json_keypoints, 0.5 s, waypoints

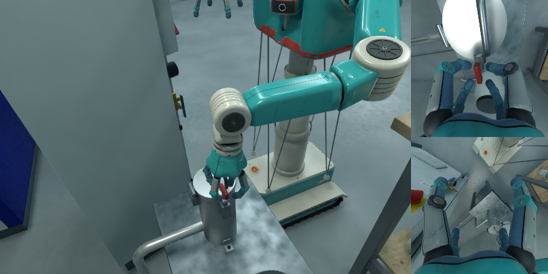R 354 28 1132, 0 0 -100, 0 100 0, 126, tips 0 -73 123, 72 0 123, 0 72 123, -72 0 123. L 548 479 879, 11 1 -99, -81 -57 -9, 35, tips 0 24 123, 27 0 122, 0 -24 123, -26 0 123. Camera 685 862 1394, -21 -73 -65, -93 35 -10
{"right": {"points": [354.0, 27.9, 1252.3, 353.7, -45.2, 1132.3, 353.7, 100.9, 1132.3], "thumb": [0.0, -72.5, 123.2], "index": [72.4, 0.0, 123.3], "middle": [0.0, 72.4, 123.3], "ring": [-72.4, 0.0, 123.3]}, "left": {"points": [534.6, 478.6, 998.7, 525.2, 463.5, 876.9, 569.9, 495.0, 881.9], "thumb": [0.0, 23.8, 122.8], "index": [27.2, 0.0, 122.2], "middle": [0.0, -24.5, 122.9], "ring": [-25.6, 0.0, 122.6]}}

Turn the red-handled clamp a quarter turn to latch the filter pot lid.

{"right": {"points": [353.4, 27.7, 1252.6, 353.3, -45.3, 1132.6, 353.3, 100.8, 1132.6]}, "left": {"points": [511.5, 468.7, 1078.0, 473.0, 432.8, 952.8, 576.6, 505.7, 964.7], "thumb": [0.0, 63.7, 123.1], "index": [63.7, 0.0, 123.0], "middle": [0.0, -63.4, 123.3], "ring": [-63.8, 0.0, 122.9]}}
